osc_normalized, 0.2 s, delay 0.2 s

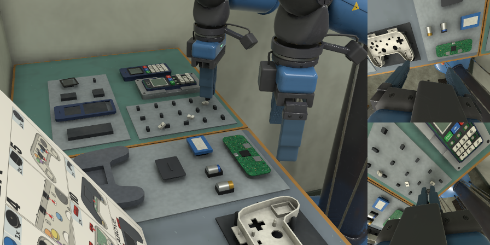R 389 -164 44, 0 0 -100, -86 -51 0, 9. L 494 116 110, 0 0 -100, -71 -71 0, 94. Camera 959 420 448, -56 -65 -51, -76 65 1

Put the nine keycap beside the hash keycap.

[-0.012, -0.048, 0.005, 0.003, 0.000, 0.216, 0.84, 0.000, 0.000, 0.000, 0.000, 0.000, 0.000, -1.00]
